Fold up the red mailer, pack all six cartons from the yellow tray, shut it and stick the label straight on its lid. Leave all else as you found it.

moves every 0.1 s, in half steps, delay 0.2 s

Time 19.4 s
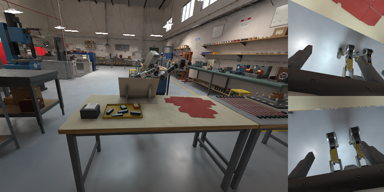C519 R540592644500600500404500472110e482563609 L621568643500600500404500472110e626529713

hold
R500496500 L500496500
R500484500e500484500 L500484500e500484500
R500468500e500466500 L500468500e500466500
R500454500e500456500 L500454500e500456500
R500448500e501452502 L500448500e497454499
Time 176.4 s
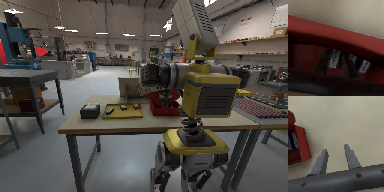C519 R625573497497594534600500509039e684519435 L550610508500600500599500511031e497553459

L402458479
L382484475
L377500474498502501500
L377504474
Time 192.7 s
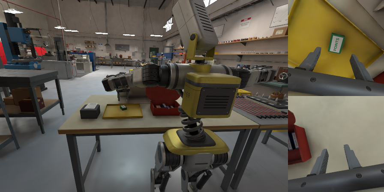C519 R625573497497594534600500509039e684519435 L455598504500600500585500553071e448543432

L504564499
L504570499
L503562501
L500552500
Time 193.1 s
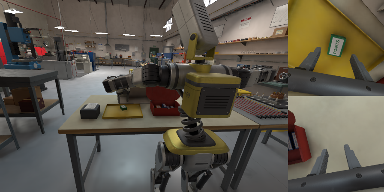C519 R625573497497594534600500509039e684519435 L456609504500600500585500553071e450548433

L500544500
L500526500
hold
hold
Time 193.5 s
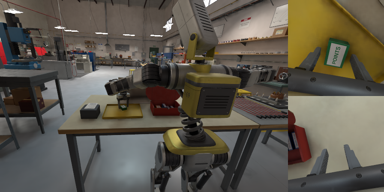C519 R625573497497594534600500509039e684519435 L456618504500600500585500553071e452551433

L500500500500500500465
hold
hold
hold
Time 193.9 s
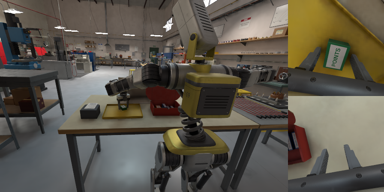C519 R625573497497594534600500509039e684519435 L456618504500600500585500553046e452551433

hold
L500500500500500500492
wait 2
L500494500
L503462501
L506426501
L514412500500506500500
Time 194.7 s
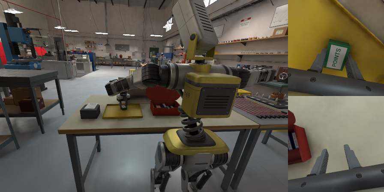C519 R625573497497594534600500509039e684519435 L456617504500600500585500553043e451550433

L523420502498508501500e491468504
L516452502498506501500
L506484501
hold
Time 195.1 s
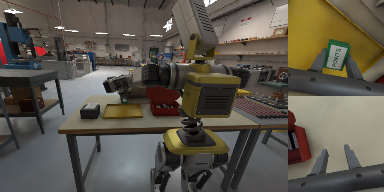C519 R625572497497594534600500509039e684519435 L460599505499600500587500550043e449544433

L500500500
L507498500500502500500
L548496499500514500500
L593492498500528500500
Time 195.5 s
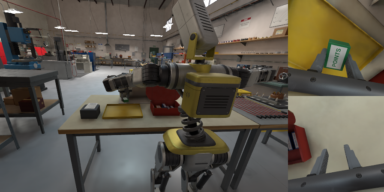C519 R625573497497594534600500509039e684519435 L461598504500600500588500548043e449544433

L612490495500536500500
L613490496499536498500
L613490499499530498500
L613492504500524500500
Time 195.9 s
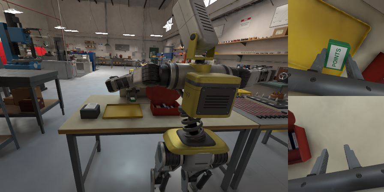C519 R625573497497594534600500509039e684519435 L483597503500600500596500527043e453547438

L613496506500514500500e546504544
L612498509500506500500
L612496512499504498500
L612498512499506498500
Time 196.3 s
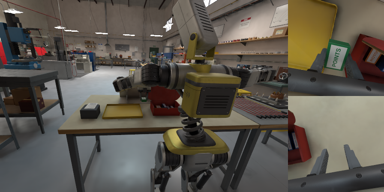C519 R625573497497594534600500509039e684519435 L511595505500600500599500514043e464548448

L612500512502506499500
L606508511
L573542509500502500500
L537574504
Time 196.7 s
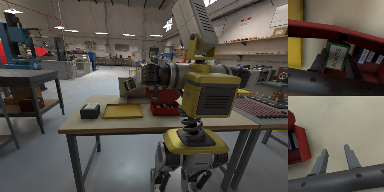C519 R625572497497594534600500509039e684519435 L532596507500600500599500511043e481550456

L513572501
L503548501
L500522500
L499508498
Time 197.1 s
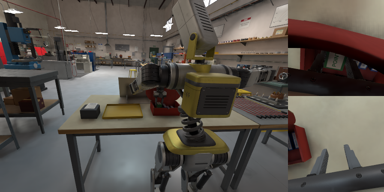C519 R625572497497594534600500509039e684519435 L537610507500600500599500511043e487555456

hold
hold
R486494507497484499507 L498500501500500500514
R471488517496470498500 L498490501500500500508
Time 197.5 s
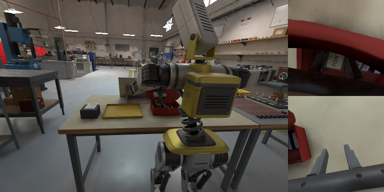C519 R625572497497594534599500510039e684519435 L537611507500600500599500510043e487556456

R465486519496464498500 L497446499e487474509
R466486518496464498500e481488529 L492400498500504500500
R466484518498464497500e480486531 L479390494499526496500
R466484518498464497500e482488527 L464402490499548491495
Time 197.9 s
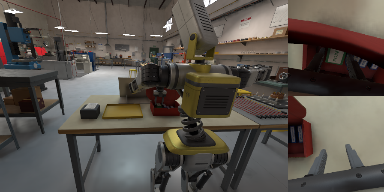C519 R618570501491595530594499534046e681518442 L536599507500600500600500509051e484550457

R466486518496464498500 L451412487498560489500
R466484518496464498500 L446414488499566491500e448452491
R468486517498464497500 L447422492506568491500e444444485
R468486517498464497500 L448436498513566491500e447458478
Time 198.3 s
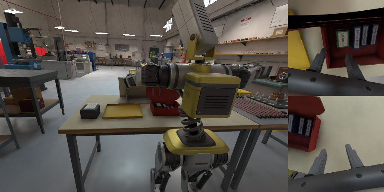C519 R611566505485596524581498558046e676515448 L526578505507600498594493467046e473541456

R466486518496464498500 L447442504517564493500
R469486518496466498500 L448446508520562494500
R469488518496466498500 L453452517518562491500
R470486516498466497500 L458460528513562491500
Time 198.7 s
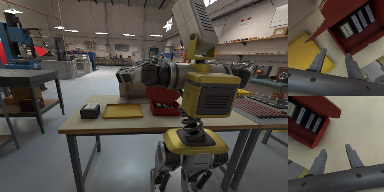C519 R604563509482597517562498578046e670514455 L515565505514599506567495426046e462533451

R473488513499470498500 L473480547503552491500
R479492512499476498500 L487498564495542489500
R483494514497478499500 L493506569492538491500
R482492519497474499500 L496506548494526494500
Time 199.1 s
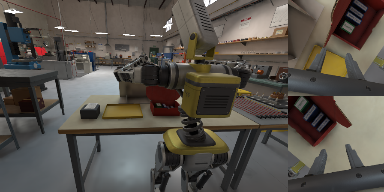C519 R597561513480597510541499591046e664513460 L509560517525597500528493404046e465530454

R479492526496468501500
R480496538494466502500
R486502551492466503500
R490506560491466504500
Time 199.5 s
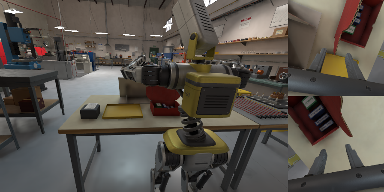C519 R594559519478598502521503598046e656514466 L508560521527596496520490403046e472528458

R492506560490466507500
R495504542493476504500
hold
hold
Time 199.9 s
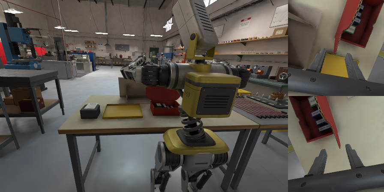C519 R592560531475596489497511599046e640515473 L508560522526596496521491403046e472528458

hold
hold
hold
R492528498e502508499 L507528500
R483556497501500502500e501520502 L514556500
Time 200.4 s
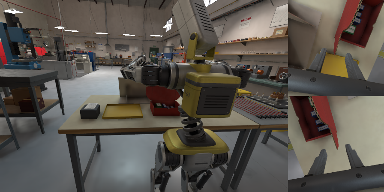C519 R592560531476596490497510599046e640515473 L508560521526596496521491403046e472528458

R482562495e501524502 L514562500
R487550494500500500460 L512550499500502500460
R492528496500500500460 L506528498500502500460
R497510499500500500460 L503508501502500499474
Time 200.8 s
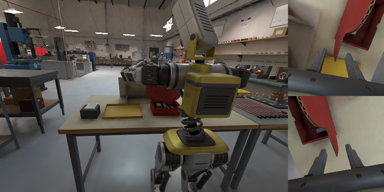C519 R589571530475596490497510599046e640520474 L511571521526596496521490403041e472534457

hold
hold
R500500500
R501500497502506499500 L502502499500494500500
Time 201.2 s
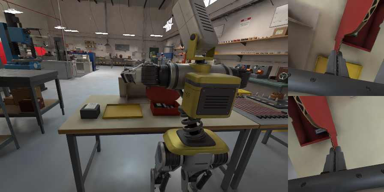C519 R588573529475596490496510599002e640520474 L511573521526596496520491402002e472534457

R500500486507528500500 L504502485507472503500
R497500471513552498500 L510502472512448504500e444516460
R496500465514564500500 L513502465514436503500
R494502463513566501500 L515504466513434501500
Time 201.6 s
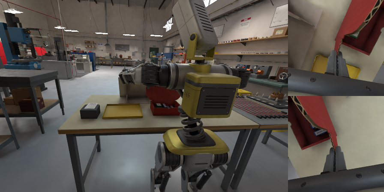C519 R588573526475597500517504598002e648520470 L512573518524597506540496408002e466536453

R491504465512566504500 L518504469512436499500
R488504465512566504500 L520506469513436498500
R487506466512566507500e513486491 L522508471512434497500
R484506470510566508500 L523508473513436494500
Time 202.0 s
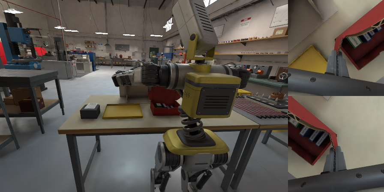C519 R586574518479595523563495578002e658518465 L516574511515595528579505439002e458540446

R482508473509564511500 L523508477514436493500
R482508476511564512500 L524510479513436491500
R482508476511564512500 L524510482514438488500
R483510478512560514500 L522512483517442489500
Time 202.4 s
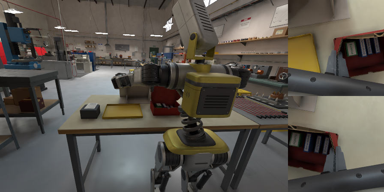C519 R582576511490590542595496532002e657517466 L521575505501590544599504491002e460544446

R491518475523540513500 L517520474527462494500
R499526467534520508500e499522503 L509528467536486500500
R503530464538506506500 L505534465541498504500
R503534469539502505500 L503538469542500505500
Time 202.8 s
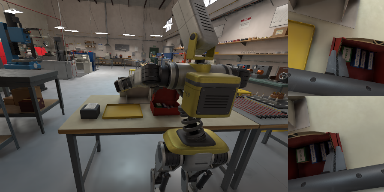C519 R580579506495580560600501508002e654521468 L524579500493580560599499513002e462551444

R504536473541502504500 L503540472542500505500
R502538474541500504500 L501542473541500504500e494536463
R502540477541500504500e477560501 L501542476541500504500e498534465
R502540482541500504500 L501544480542500505500e505538465
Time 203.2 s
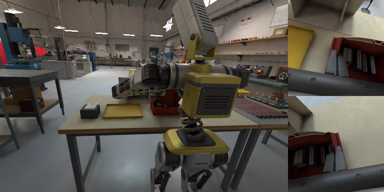C519 R581587499492555583600502508002e652534467 L525586494490555583599498513002e459559435

R503542486542500505500e478580486 L502546484542500505500e510540469
R501540487539502505500e488588472 L501544487539500505500e514538474
R502524492524502503500e494558477 L501528490524500503500
R499504498503500501500e503514491 L499508496503500501500
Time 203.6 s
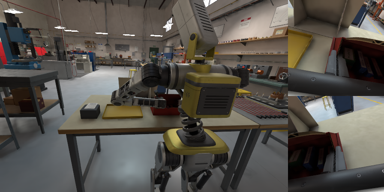C519 R581596496491525596600503508002e647550464 L525596490489525596599497512002e461568429

R498482508481500496500e522480500 L497486507480500499500
R500466514465500495500 L496470512464500497500
R498460516458500495500 L496464515457500497500
R500460514461500495500 L497464514459502496500
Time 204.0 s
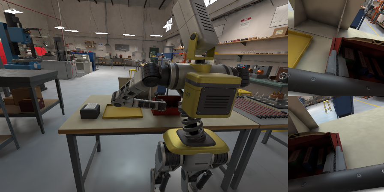C519 R581593497491536593600502509002e651548464 L525593491489535593599497512002e460565430

R498476508478498496500 L497480507474502498500
R499492503494500499500 L498496501
hold
hold
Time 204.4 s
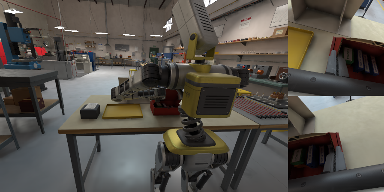C519 R581588499492553584600501509002e655540464 L525587493491552585599498512002e459561434

R500498500502500499516 L499500498498502501516
R501498497501498497500 L499500496499502503500
R502492482e501494502 L502494482498502501500e497494502
R507488467e500496500 L505486468e498496501
R505486461e498500501 L503482462e501502497
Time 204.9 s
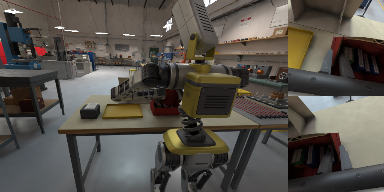C519 R581587498492553584600500510018e655540465 L525588492491553585599500511018e458560434

R509488463498500504500 L496486462e494502492
R529494478481502522500 L456494477499496498500e459480465
R549502494463504542500 L416502493495496496526e426450436
R542496498454504550500 L406502522484500498500e424426440
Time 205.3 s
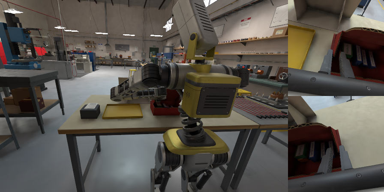C519 R583585490489555583599504510018e660538461 L524584484492553584599499510018e454558430

R524488496452502551540 L416498551471504500540
R507484500456500549540 L442502568456502498533
R500482500457498548528 L469508572446500495500
R496480501458498545500 L486510572442500493500
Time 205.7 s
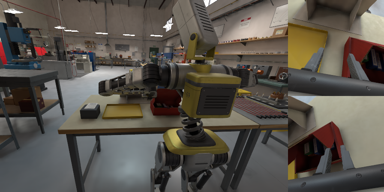C519 R591583489467572561591542500054e680529443 L504585491492566574599501511074e443544423

R497478502460498544500 L492510570441500491500
R496478501461498543500 L498510566446500491500
R496478501461500543500 L511508560451500492500
R497478502463500542500 L521506556454500492500
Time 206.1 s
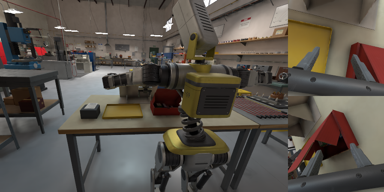C519 R590578489439570536569570481066e685525434 L501587509496594535599500510077e452540439

R497478502462500540500e504522488 L542508552464500490500
R496474501460498544500e500534493 L567510546478500486500
R497472499457498548500e498532497 L584510543487500484500
R497466502454498550500 L594510543489502483500
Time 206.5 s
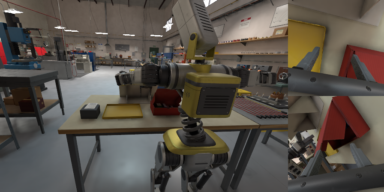C519 R590574490421558520548579462066e686529431 L509588519503599510599496510077e470539455

R498464504452498551500 L580508533491500487500
R500462507453500553500e489544505 L540504517496500493500
R501468504462500544500e490546499 L508500504
R500484500481500522500
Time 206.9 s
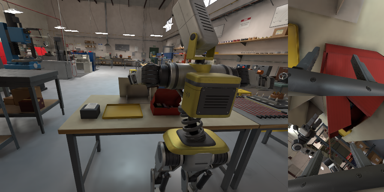C519 R590566491404527504518574435066e684536432 L527590527514599501599486510077e487539462

R500496500494500506500
hold
hold
hold
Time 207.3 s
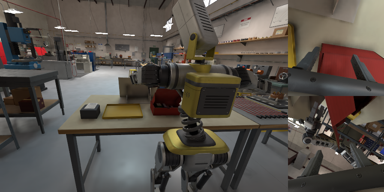C519 R590563491401513502507567426066e684539432 L527590527514599501598486510077e486539462

hold
R497500499
hold
hold
hold
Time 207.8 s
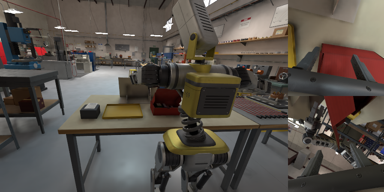C519 R590563491401513502507567426066e684539432 L527590527514599501598486510077e486539462

R469508497503500501500e489520509
R438514498504502499500e478540517
R437514499e476542518
R454508500502500499460e480530516
R476504499500500500460e488518508
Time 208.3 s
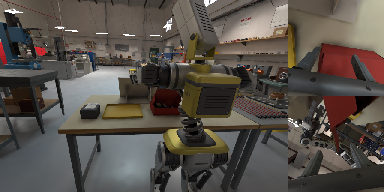C519 R581565491401513503507568427066e680546435 L527590527514599501598486510077e486539462

R493500500500500500460
hold
hold
R500500500500500500460
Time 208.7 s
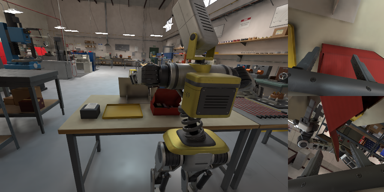C519 R576566491401513503507569428055e678548436 L527590527514599501598486510077e486539462

hold
hold
hold
hold
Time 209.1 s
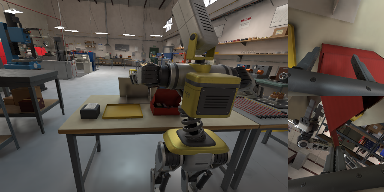C519 R576566491401513503507569428002e678548437 L527590527514599501598486510077e486539462

R501502497504500502500
R502512492527500504500e498526479
R502520484552500506500e494552463
R502528482563500508500e488566453
R502528484566500509500e486560457
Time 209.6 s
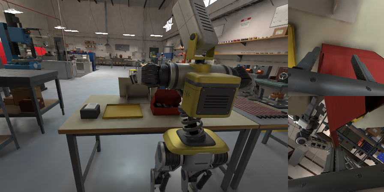C519 R577569489401510506505585448002e678553432 L527590527514599501598486510077e486539462

R501528487566500509500
R499530488568500508500
R499532488568500508500 L500500500
R501530490565500507500
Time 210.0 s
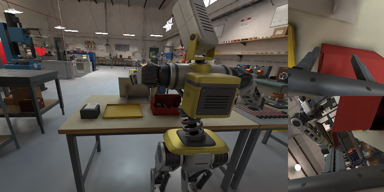C519 R577574486400502508501599488002e674565424 L527590527514599501598486510077e486539462

R500530493565500507500
R499530496568500508500e464540483
R498528501568500508500
R498526504567500506500
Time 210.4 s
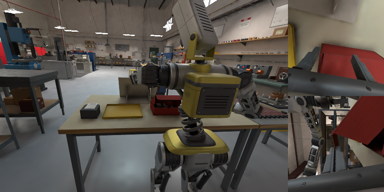C519 R577581484400493507496593537002e667575419 L527590527514599501598486510077e486539462

R499524506567502506500
R499520506562502507500
R498512504538500503500
R498502501510500501500
